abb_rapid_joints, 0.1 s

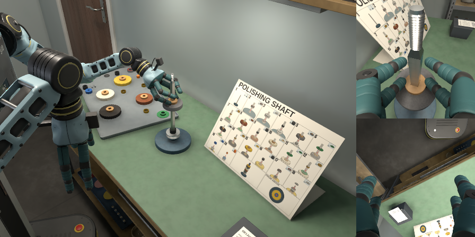R joints 49 82 -22 127 -77 115 135, 339 -332 353, 0 0 -100, 0 100 0, 112, tips 19 -66 131, 19 66 131, -19 66 131, -19 -66 131. L joints 27 18 -19 96 49 -59 67, 621 80 226, 62 -61 -50, -70 -72 0, 25, tips 19 21 131, 19 -20 131, -19 -23 132, -19 23 131. Torso joints 744. Base. Camera 453 -816 812, 16 78 -60, 98 -20 0
T_ROB_R: MoveAbsJ [48.9,81.8,-21.5,127.4,-76.9,115.0,135.2], vmax, fine, tool0;
T_ROB_R: g_MoveTo 111.7;
T_ROB_R: Set_thumb [18.6,-65.9,131.2];
T_ROB_R: Set_index [18.6,65.7,131.2];
T_ROB_R: Set_middle [-18.6,65.7,131.2];
T_ROB_R: Set_ring [-18.6,-65.7,131.2];
T_ROB_L: MoveAbsJ [26.9,18.1,-19.3,96.4,49.0,-58.9,67.0], vmax, fine, tool0;
T_ROB_L: g_MoveTo 24.9;
T_ROB_L: Set_thumb [18.6,20.7,131.1];
T_ROB_L: Set_index [18.6,-20.4,131.0];
T_ROB_L: Set_middle [-18.6,-22.8,131.6];
T_ROB_L: Set_ring [-18.6,22.7,131.5];
Set_torso [743.5];
Set_base [0.0,0.0,0.0];

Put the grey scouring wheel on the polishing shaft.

T_ROB_R: MoveAbsJ [48.9,81.8,-21.6,127.4,-76.9,115.0,135.2], vmax, fine, tool0;
T_ROB_L: MoveAbsJ [22.3,17.0,-20.4,89.8,50.7,-50.3,59.3], vmax, fine, tool0;
T_ROB_L: g_MoveTo 25.5;
T_ROB_L: Set_thumb [18.6,20.9,131.2];
T_ROB_L: Set_index [18.6,-21.0,130.8];
T_ROB_L: Set_middle [-18.6,7.2,118.6];
T_ROB_L: Set_ring [-18.6,-7.3,118.5];
Set_base [-0.1,0.1,0.0];
